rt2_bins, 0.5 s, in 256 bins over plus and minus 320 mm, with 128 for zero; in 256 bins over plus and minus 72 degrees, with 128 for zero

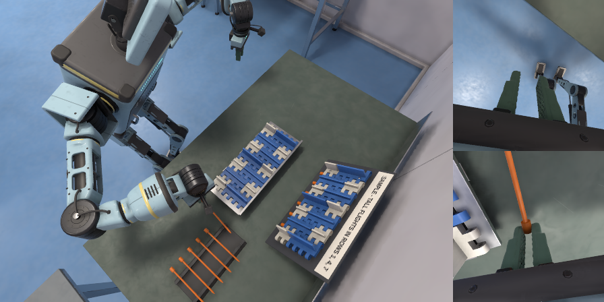R 480 -316 55, 1 0 -100, -44 -90 0, 11. L 394 330 132, 0 -1 -100, 0 -100 1, 24. Base. Camera 661 -504 962, -16 40 -90, 93 36 -1

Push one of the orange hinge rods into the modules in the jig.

0 84 166 128 128 128 108 255 128 128 128 128 128 128 200 128 128 128
